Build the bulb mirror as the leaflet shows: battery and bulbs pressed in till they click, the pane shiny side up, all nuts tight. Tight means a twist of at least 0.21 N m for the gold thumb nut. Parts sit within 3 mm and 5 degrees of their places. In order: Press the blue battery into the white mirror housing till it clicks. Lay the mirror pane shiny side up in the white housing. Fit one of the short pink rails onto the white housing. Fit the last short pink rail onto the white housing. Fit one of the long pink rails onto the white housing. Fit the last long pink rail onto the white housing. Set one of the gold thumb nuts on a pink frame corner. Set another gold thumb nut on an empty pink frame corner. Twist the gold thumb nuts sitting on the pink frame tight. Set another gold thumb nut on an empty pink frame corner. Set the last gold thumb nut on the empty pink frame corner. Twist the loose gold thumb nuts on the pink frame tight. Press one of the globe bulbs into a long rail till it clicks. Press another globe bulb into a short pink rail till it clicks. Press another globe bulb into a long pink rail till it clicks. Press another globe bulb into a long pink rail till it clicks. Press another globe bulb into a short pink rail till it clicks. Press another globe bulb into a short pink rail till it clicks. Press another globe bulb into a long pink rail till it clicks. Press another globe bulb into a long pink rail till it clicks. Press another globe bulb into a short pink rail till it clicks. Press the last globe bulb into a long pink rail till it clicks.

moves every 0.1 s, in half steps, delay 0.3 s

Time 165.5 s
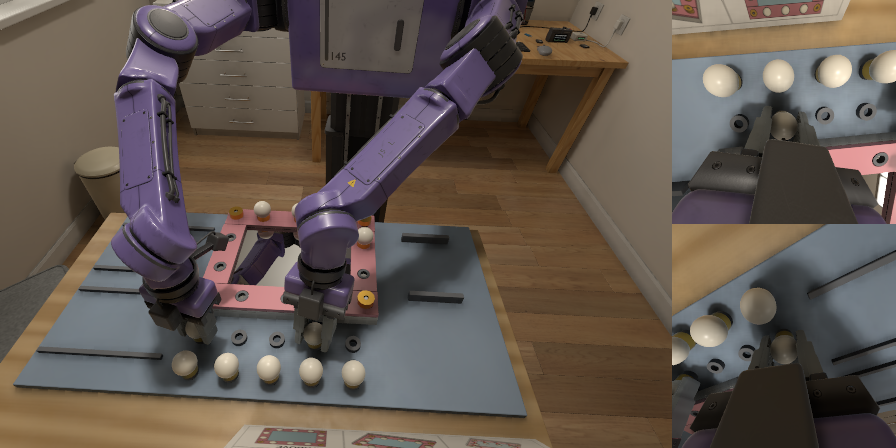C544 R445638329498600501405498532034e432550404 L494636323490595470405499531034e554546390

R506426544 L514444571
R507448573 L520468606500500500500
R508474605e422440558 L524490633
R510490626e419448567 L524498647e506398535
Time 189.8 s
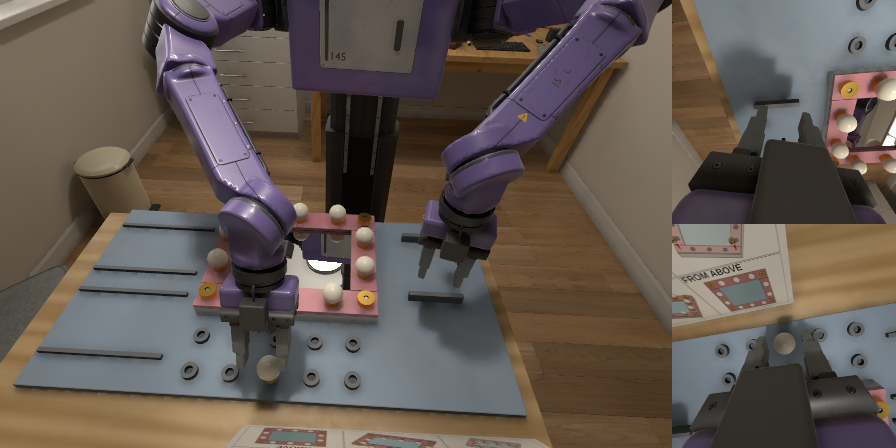C544 R476626310496591460400499507047e442544401 L545615340498600498405499531045e599521392

R503520503
R505534504
R505544504
R503552503
R501552502
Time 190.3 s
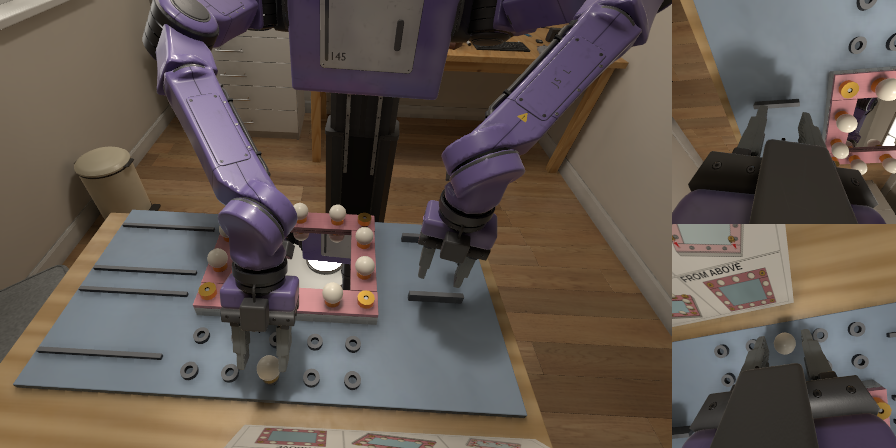C544 R476628310496591460400499507047e443545401 L545615340499600498405499531045e599521392

R499538502
hold
R500506500
hold
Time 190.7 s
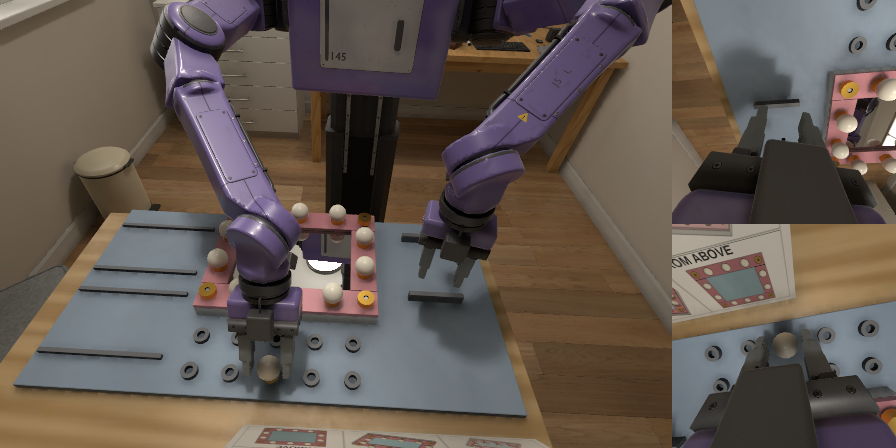C544 R476636311496591460400498507047e445549400 L545615340498600498405499531045e599521392

R500500500500500500480
hold
R500500500
hold
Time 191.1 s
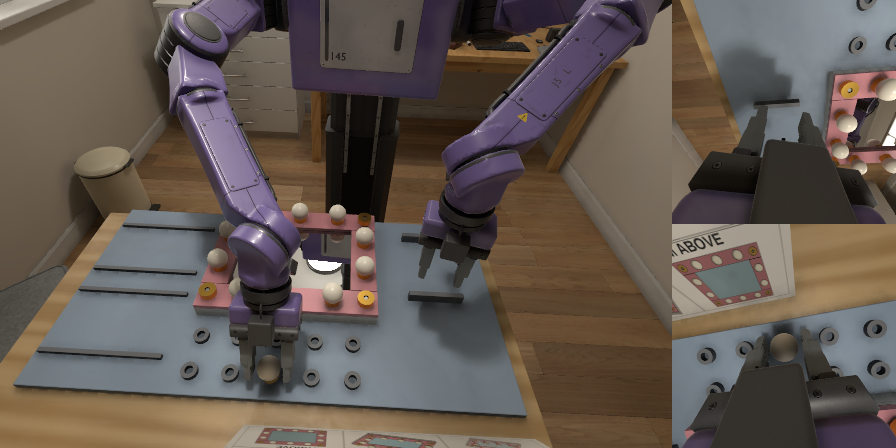C544 R476638311496591460400498507047e445550400 L545615340498600498405499531045e599521392

hold
R500500500500500500492
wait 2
R500480500
R500460506
R502448534e462446509
R506452569e447428517
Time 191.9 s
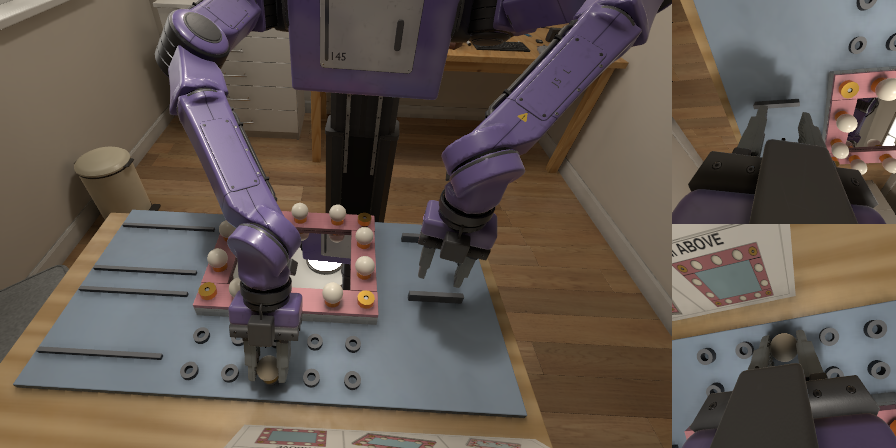C544 R476638311496591460400498507034e445550400 L545615340498600498405499531045e599521392

R511462602e441420524
R514468619e444414531
R516474624e455422532
R516480620e463432531
